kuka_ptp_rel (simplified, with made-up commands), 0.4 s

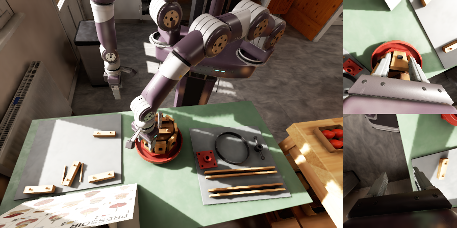R joints 54 8 76 91 2 4 16, 202 -384 132, 0 0 -100, 95 32 0, 70. L joints -42 67 14 57 0 42 -163, 443 -159 137, 0 0 -100, -43 -90 0, 50. Torso joints 881. Base. Camera 744 -41 760, -60 -6 -80, -22 97 9

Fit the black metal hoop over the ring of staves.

R: PTP_REL {A1 -4.00, A2 -2.43, A3 -0.46, A4 2.66, A5 -0.62, A6 0.28, A7 -0.13}
R: GRIP(83.6)
L: PTP_REL {A1 0.23, A2 -3.13, A3 0.21, A4 2.03, A5 0.03, A6 0.86, A7 -0.25}
